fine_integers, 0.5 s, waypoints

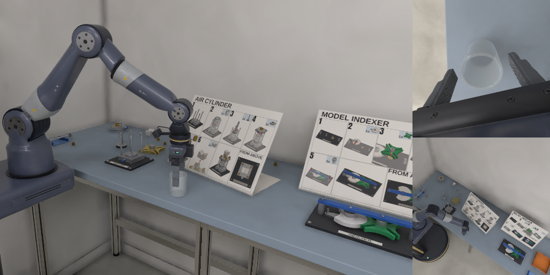R 270 -474 59, 0 1 -100, 91 41 0, 84. Base. Camera -584 -1074 523, 82 48 -30, 52 -85 5
26989,-47399,5940,-16967,-26369,-74,8400,0,0,0

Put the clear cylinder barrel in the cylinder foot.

27061,-47402,5101,-16977,-26380,-55,5100,5,13,1
